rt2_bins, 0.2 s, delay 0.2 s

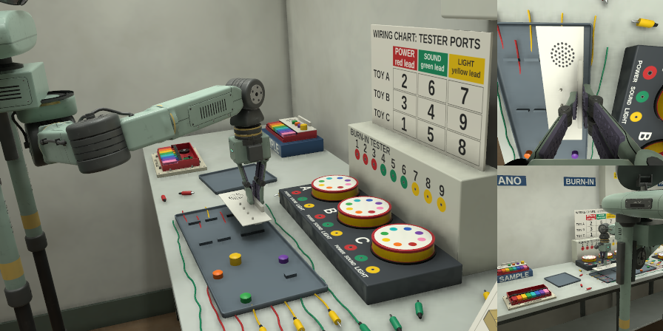R 665 -153 70, 0 0 -100, 100 8 0, 7. Base. Camera 420 -1267 522, 20 93 -31, 97 -24 -9

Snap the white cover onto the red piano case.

0 123 167 128 128 128 128 255 128 128 128
